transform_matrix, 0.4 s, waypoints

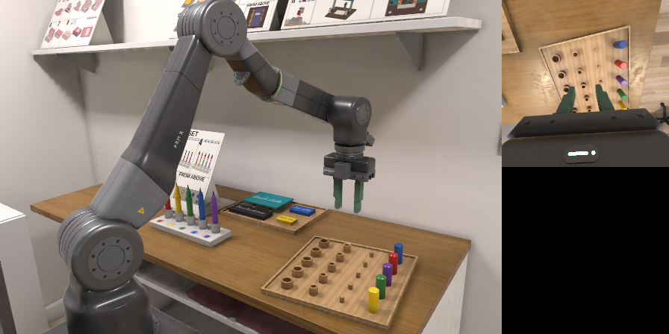R 594 -202 164, 0 1 -100, 1 -100 -1, 38. Base. Camera -267 -615 529, 74 61 -27, 63 -78 -4
matrix: 1.000 0.006 -0.002 0.594 0.006 -1.000 0.007 -0.202 -0.002 -0.007 -1.000 0.164; gripper: 0.038
base: 0.000 0.000 0.000

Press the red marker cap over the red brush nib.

matrix: 1.000 0.005 -0.001 0.610 0.005 -1.000 0.001 -0.294 0.000 -0.001 -1.000 0.123
